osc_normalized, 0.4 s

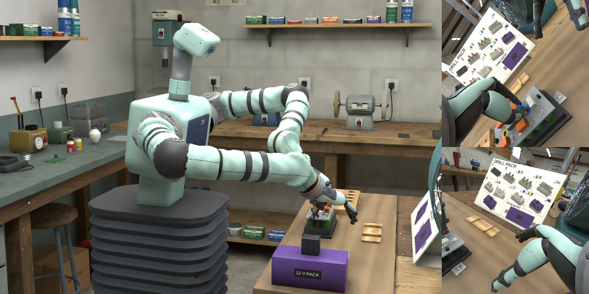R 559 -234 98, -9 50 -86, 99 17 0, 81, tips 13 -10 103, 18 89 104, 3 90 105. L 503 -73 81, 7 5 -100, -100 -1 -7, 2, tips 15 -28 104, 14 -48 106, 5 -38 53. Base. Camera 727 -1658 542, -31 93 -18, 95 31 0

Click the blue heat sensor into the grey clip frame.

[0.000, 0.000, 0.000, 0.000, 0.000, 0.000, -1.00, 0.000, 0.000, 0.000, 0.000, 0.000, 0.000, 0.000, 0.000, 0.000, 0.007, -0.004, 0.007, 0.000, 0.072, 0.001, 1.00, -0.011, 0.036, 0.014, -0.011, -0.032, 0.016, 0.000, 0.000, 0.009, 0.000, 0.000, 0.000]
